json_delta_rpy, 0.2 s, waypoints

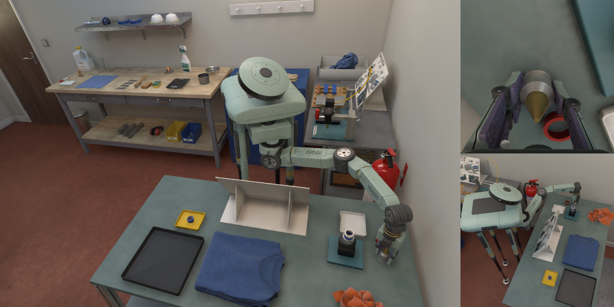R 794 315 867, 0 0 -100, -82 -58 0, 40. Base. Camera 1422 -311 1977, -80 6 -59, 15 98 -11

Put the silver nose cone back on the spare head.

{"arm": {"position": {"x": -1.9, "y": -3.4, "z": 29.7}, "rotation": {"roll": -0.1, "pitch": 0.5, "yaw": -0.1}, "grip": 0.22}, "base": {"forward": 0.3, "left": 0.3, "turn_left": 0.0}}
